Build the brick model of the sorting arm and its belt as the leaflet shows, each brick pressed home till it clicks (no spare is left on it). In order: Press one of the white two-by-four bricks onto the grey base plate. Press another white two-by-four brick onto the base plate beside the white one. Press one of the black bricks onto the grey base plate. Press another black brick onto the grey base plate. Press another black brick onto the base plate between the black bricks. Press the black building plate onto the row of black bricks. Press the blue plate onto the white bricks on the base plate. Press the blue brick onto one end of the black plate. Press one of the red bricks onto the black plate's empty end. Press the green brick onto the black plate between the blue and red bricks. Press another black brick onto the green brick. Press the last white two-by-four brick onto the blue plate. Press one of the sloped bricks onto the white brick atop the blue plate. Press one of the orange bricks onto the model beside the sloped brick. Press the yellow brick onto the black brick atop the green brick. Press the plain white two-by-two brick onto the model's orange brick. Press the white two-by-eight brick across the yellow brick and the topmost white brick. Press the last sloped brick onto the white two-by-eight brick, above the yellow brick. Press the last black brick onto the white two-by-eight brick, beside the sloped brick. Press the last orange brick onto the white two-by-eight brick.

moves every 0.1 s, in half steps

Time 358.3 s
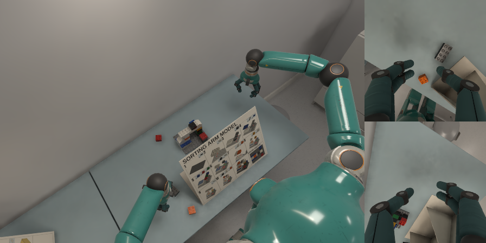C560 R564745427500600500592500460045t500468645i512531647m488531646e629679391 L466759298500600500525500597045t500532646i512469647m488470647e453671231

L542536474500464500500
L541536476500464500500
L544536478501466498500e497504510
L547536480501468498500
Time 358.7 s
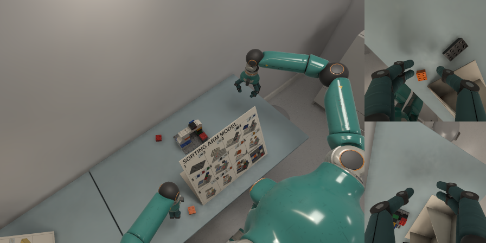C560 R564745427500600500592500460045t500468645i512531647m488531646e629679391 L475767293500600501499499600045t500532646i512469647m488470647e452673231

L548532486500472500500
L550534490498476499500
L544524495500482500500
L536520495500488500500
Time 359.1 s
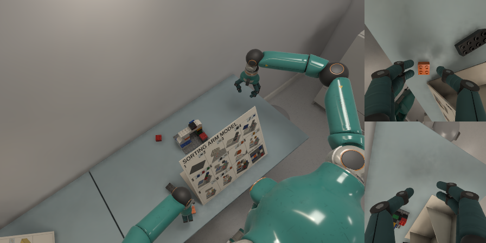C560 R564745427500600500592500460045t500468645i512531647m488531646e629679391 L485774291500600500481500598045t500532646i512469647m488470647e451675238

L525514496500492500500
L516508499
L510504500501498498500
hold
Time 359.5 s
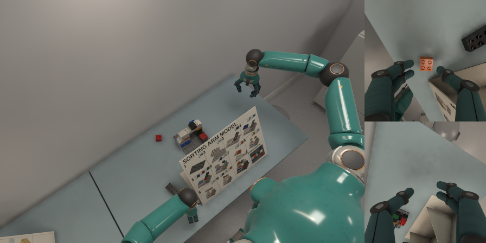C560 R564745427500600500592500460045t500468645i512531647m488531646e629679391 L490776290500600501477499597045t500532646i512469647m488470647e450677241

L503502500
hold
hold
hold
L500508500
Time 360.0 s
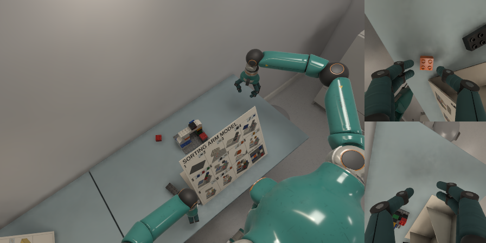C560 R564745427500600500592500460045t500468645i512531647m488531646e629679391 L490776290500600501477499597045t500532646i512469647m488470647e450677241

L499516502e500502517
L499520502
L499520504
L498512503
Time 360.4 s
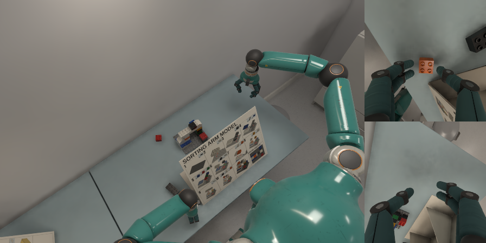C560 R564745427500600500592500460045t500468645i512531647m488531646e630680391 L490780291500600501477499597045t500532646i512469647m488470647e450678244

L500516500
L499512502
L499510502
hold
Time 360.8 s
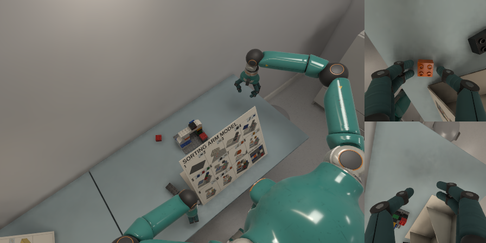C560 R564745427500600500592500460045t500468645i512531647m488531646e630680391 L490783291500600501477499597045t500532646i512469647m488470647e449680246

hold
Lt500496500i500504500m500505500
Lt500495500i500505500m500506500
Lt500495500i500505500
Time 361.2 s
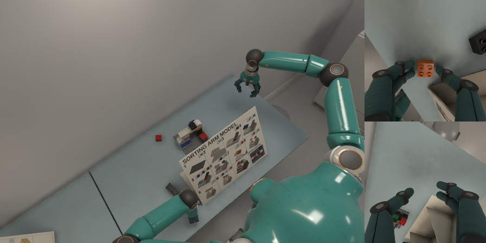C560 R564745427500600500592500460045t500468645i512531647m488531646e630680391 L490783291500600501477499597040t500529646i512472647m488473647e449680246

Lt500495500i500505500m500506500
Lt500495500i500505500m500506500
Lt500495500i500505500m500506500
Lt500495500i500505500m500506500
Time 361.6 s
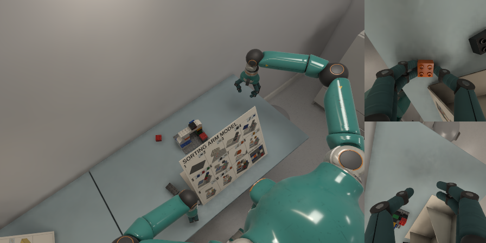C560 R564745427500600500592500460045t500468645i512531647m488531646e630680391 L490783291500600501477499597030t500524646i512477647m488478647e449680246

Lt500499500i500501500m500502500
Lt500489496i500508498m500509497
Lt500479491i500515494m500517493
Lt500471486i500521491m500523490
Lt500473487
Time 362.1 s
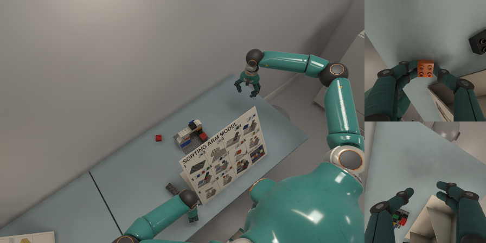C560 R564745427500600500592500460045t500468645i512531647m488531646e630680391 L490783291500600501477499597026t500522645i512479646m488480647e449680246

Lt500473487i500521492
Lt500473488
hold
L500498500
L500486500
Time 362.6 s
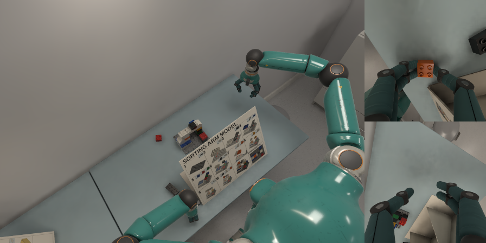C560 R564745427500600500592500460045t500468645i512531647m488531646e630680391 L490783291500600501477499597025t500522645i512479646m488480647e449680246

L497472500
L485460504500498500500
L468456509
L448456513499498502500
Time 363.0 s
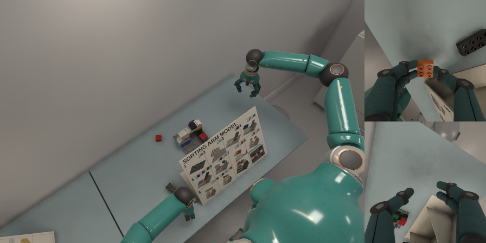C560 R564745427500600500592500460045t500468645i512531647m488531646e630680391 L485774292500600501476499597025t500522645i512479646m488480647e450676240

L432460514497496500500
L427462520498494499500e507482470
L432464531500494500500
L437464548502494501500
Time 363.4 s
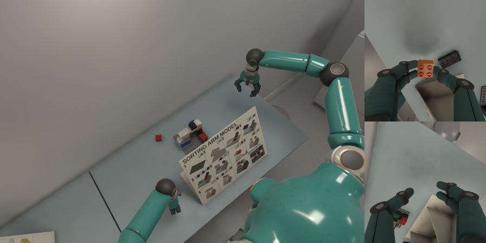C560 R564745427500600500592500460045t500468645i512531647m488531646e629679391 L470765298500600500472500596025t500522645i512479646m488480647e452672233

L447470558500494500500
L448466566500492500500
L448466566499492502500e502488547
L448468566500492503500
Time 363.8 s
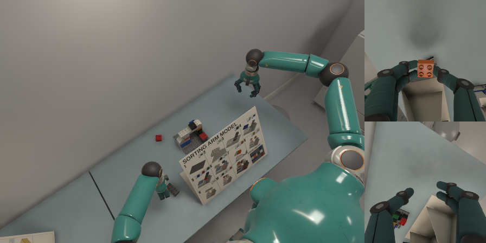C560 R564745427500600500592500460045t500468645i512531647m488531646e629679391 L458758312500600500467500594025t500522645i512479646m488480647e452671242

L449470564502492501500
L449470564500492500500
L448466563500492500500
L451466566502492501500e510496557
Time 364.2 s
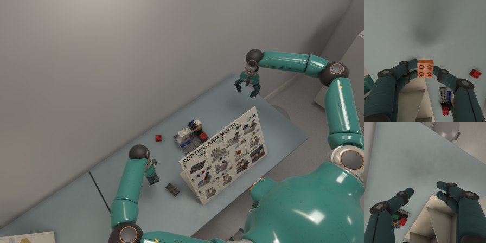C560 R564745427500600500592500460045t500468645i512531647m488531646e629679391 L447751326501600500461500592025t500522645i512479646m488480647e453671253

L458470569502492501500
L489478572499492502500
L518480576502492501500
L542494574500494500500
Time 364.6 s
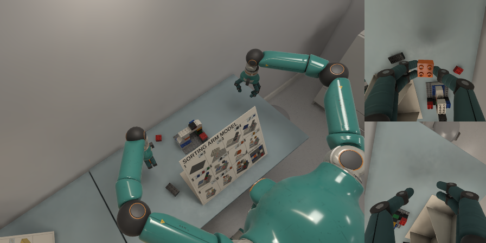C560 R564745427500600500592500460045t500468645i512531647m488531646e630680391 L446747342501600500456500590025t500522645i512479646m488480647e456671268

L552498571500494500500
L553498570500492503500
L553498570502492501500
L554496571502494501500
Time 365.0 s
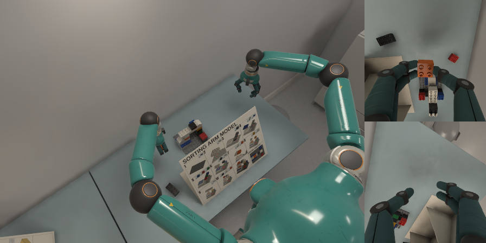C560 R564745427500600500592500460045t500468645i512531647m488531646e629680391 L458746357500600500451500587025t500522645i512479646m488480647e462672282

L553496570500494500500
L558498566500494500500e549506564
L564500561500494500500
L568498556
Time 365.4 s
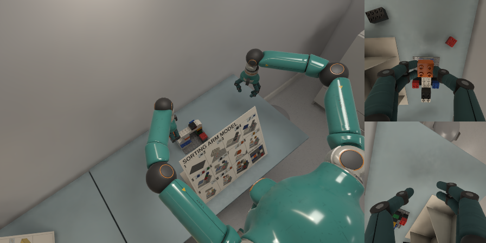C560 R564745427500600500592500460045t500468645i512531647m488531646e629679391 L471745371500600500447500585025t500522645i512479646m488480647e473674296

L566504549500496500500
L560506543
L549512534503496500500
L530526520
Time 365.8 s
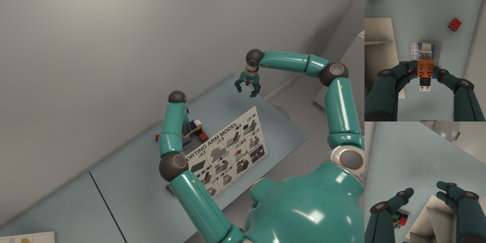C560 R564745427500600500592500460045t500468645i512531647m488531646e629680391 L483748380500600501445500584025t500522645i512479646m488480647e482677305

L512532511
L501526506
L499518502
L498510499
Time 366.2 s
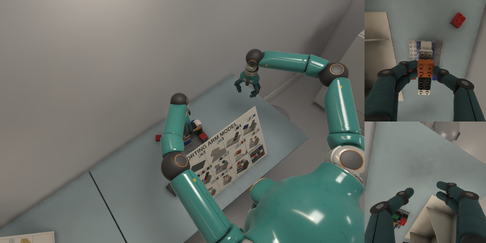C560 R564745427500600500592500460045t500468645i512531647m488531646e629680391 L484753380500600501445500584025t500522645i512479646m488480647e483680307

L498506499
hold
hold
hold
L502502501500502500500
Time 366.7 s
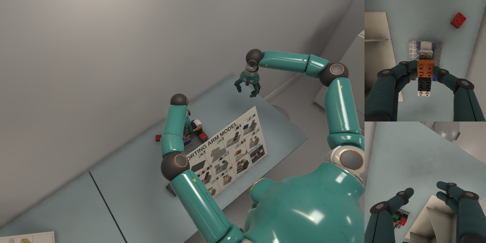C560 R564745427500600500592500460045t500468645i512531647m488531646e629680391 L483754380500600501445499584025t500522645i512479646m488480647e482681307

L502506501500504500500
hold
L499504502500502500500
hold
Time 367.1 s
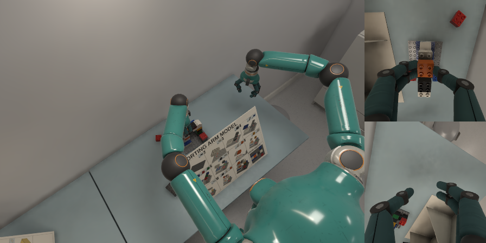C560 R564745427500600500592500460045t500468645i512531647m488531646e629680391 L484755381500600501447499585025t500522645i512479646m488480647e483682307

L500502500
hold
L500502500
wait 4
L503502500500502500500
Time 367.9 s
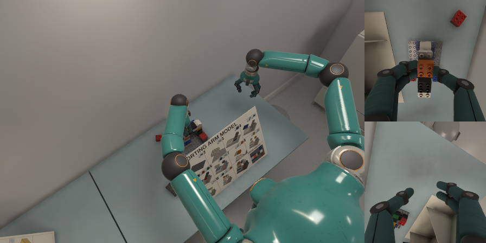C560 R564745427500600500592500460045t500468645i512531647m488531646e629680391 L484755381500600501447499585025t500522645i512479646m488480647e483682307

L503504500
L500504500
L500504500
L500506500
hold
L500508500
hold
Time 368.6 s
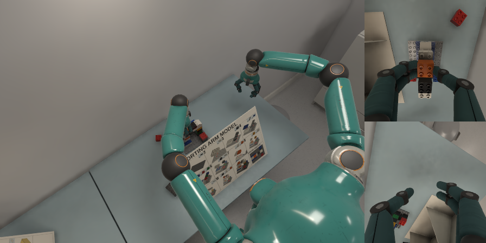C560 R564745427500600500592500460045t500468645i512531647m488531646e629680391 L484755381500600501448499585025t500522645i512479646m488480646e483682307

L500508500
hold
Lm500523490
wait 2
L500512500
L500514500
L500516500
L502516501
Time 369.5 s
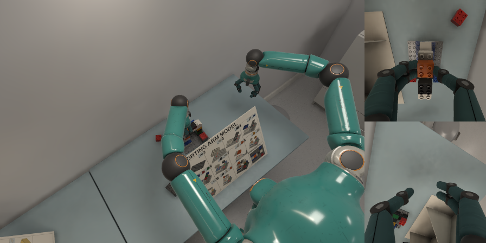C560 R564745427500600500592500460045t500468645i512531647m488531646e629680391 L484756381500600501448499585025t500522645i512479646m488480646e483683307

L502518501
L500522500
L500524500
L500526500497500500500i500520493m500522492
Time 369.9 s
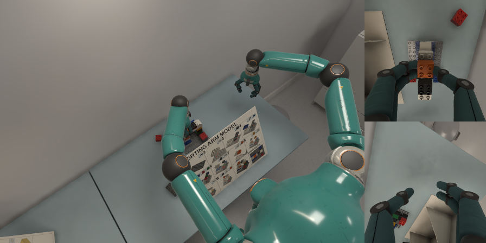C560 R564745426500600500592500460045t500468645i512531647m488531646e629680391 L484756381500600501448499585025t500522645i512479646m488480646e483683307

L500528500
hold
hold
L501520498
L500514500
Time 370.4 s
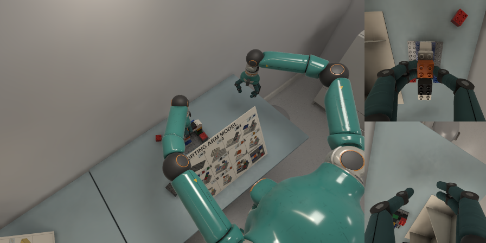C560 R564745426500600500592500460045t500468645i512531647m488531646e629680391 L484756381500600501447499585025t500521645i512479646m488480646e483683307

L500508500
L501504498t500479492i500516495m500517495
L500504500t500493498i500506499m500506499
L500504500t500501500i500499500m500499500
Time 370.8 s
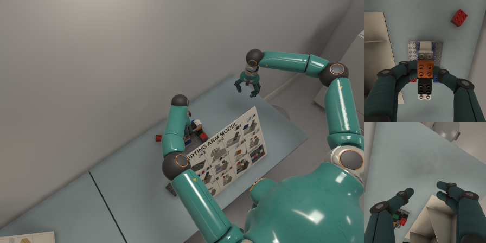C560 R564745427500600500592500460045t500468645i512531647m488531646e629680391 L484756381500600500448500585027t500522645i512478646m488479647e483683307

Lt500502500i500498500m500498500
Lt500503500i500497500m500497500
Lt500503500i500496500m500496500
Lt500508500i500493500m500492500
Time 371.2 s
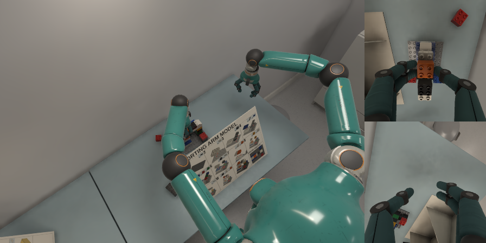C560 R564745427500600500592500460045t500468645i512531647m488531646e629679391 L484757381500600500448500585034t500526645i512475646m488475647e483683307

Lt500506500
hold
hold
L500500500t500501500
L501490498
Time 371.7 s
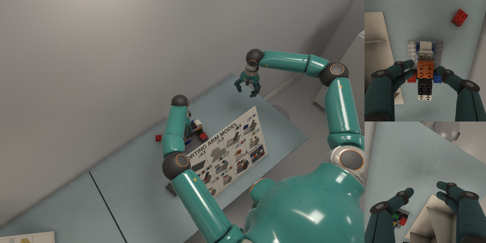C560 R564745427500600500592500460045t500468645i512531647m488531646e629679391 L484756381500600500448500585045t500531645i512470646m488469647e483683307

L500476497
L495462494
L486458489
L468470473500498500500
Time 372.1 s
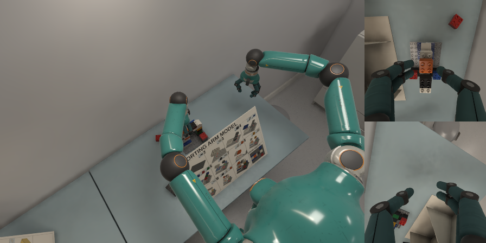C560 R564745427500600500592500460045t500468645i512531647m488531646e629679391 L483749379500600500448500585045t500532645i512470646m488469647e482678305

L450490457500496500500t500504500i500495500m500496500
L440500447500496500500t500513500i500487500m500487500
L438504443498496499500t500521500i500479500m500479500e454482448
L439506444498496499500t500523500i500474500m500474500
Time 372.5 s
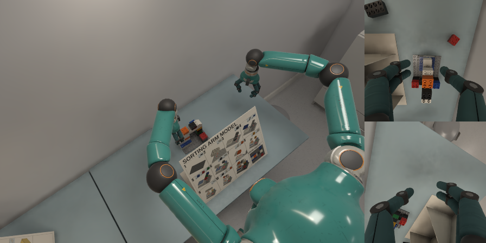C560 R564745427500600500592500460045t500468645i512531647m488531646e629680391 L470748369500600500445500584067t500543646i512459647m488459647e472674295

L442506447500496500500t500519500i500478500m500478500
L443506450500496500500t500513500
L444508451498496499500t500508500
L451508456500496500500t500504500
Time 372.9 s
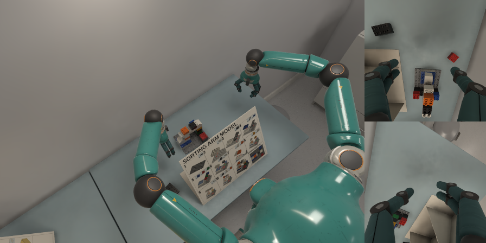C560 R564745427500600500592500460045t500468645i512531647m488531646e630680391 L458749358500600500443500582108t500562646i512438647m488438647e464673285

L456506462500496500500
L466504469
L472502477500498500500
L480502483
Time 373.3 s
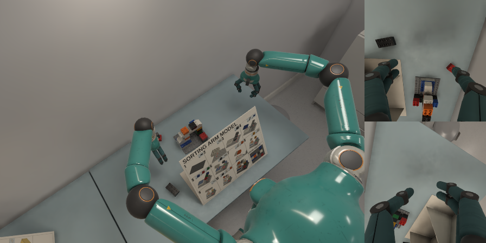C560 R564745427500600500592500460045t500468645i512531647m488531646e630680391 L450750351500600501441500581110t500564646i512437647m488437647e460673278

L487502488
L492502494
L497502498
L498500499
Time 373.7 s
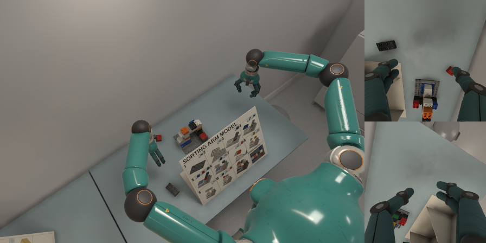C560 R564745427500600500592500460045t500468645i512531647m488531646e630680391 L448750349500600501441500580110t500564646i512437647m488437647e459674277

hold
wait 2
Rt500491501i500509500m500509501
Rt500483501i500517500m500518501
Rt500476500i500525500m500525500
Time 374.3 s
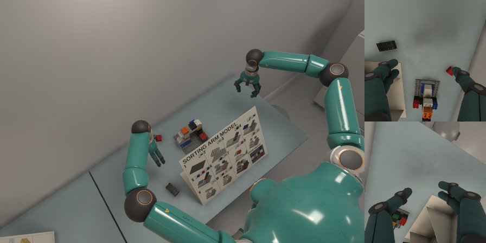C560 R564745427500600500592500460060t500461646i512537647m488538647e629680391 L448750349500600501441500580110t500564646i512437647m488437647e459674277

Rt500478500i500526500m500525500
Rt500483499i500518499m500517499
Rt500489500
hold
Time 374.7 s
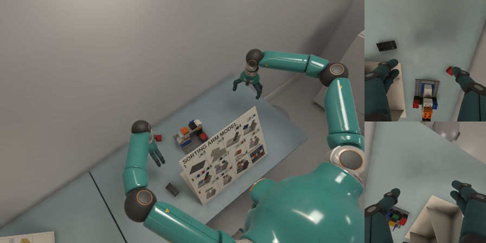C560 R564745427500600500592500460105t500439646i512561647m488561647e629680391 L448750349500600501441500580110t500564646i512437647m488437647e459674277

Ri500501500
Rt500500499m500501500
Rt500501500
hold
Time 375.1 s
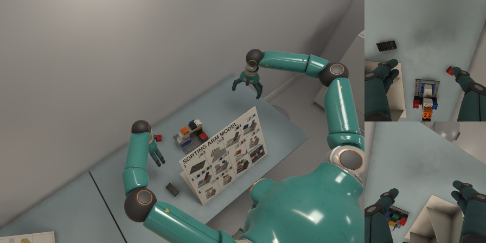C560 R564745427500600500592500460110t500436645i512563647m488563647e629680391 L448750349500600501441500580110t500564646i512437647m488437647e459674277

hold
hold
hold
hold
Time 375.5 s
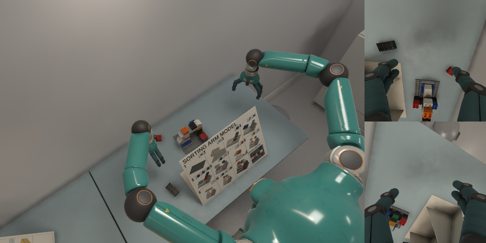C560 R564745427500600500592500460110t500436646i512563647m488563647e629680391 L448750349500600501441500580110t500564646i512437647m488437647e459674277

hold
hold
hold
hold
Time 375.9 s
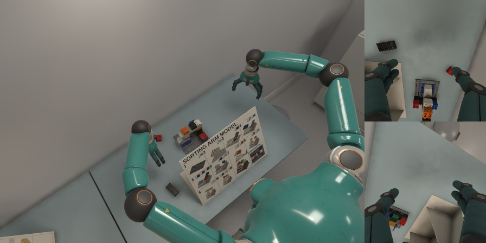C560 R564745427500600500592500460110t500436646i512563647m488563647e629680391 L448750349500600501441500580110t500564646i512437647m488437647e459674277

done
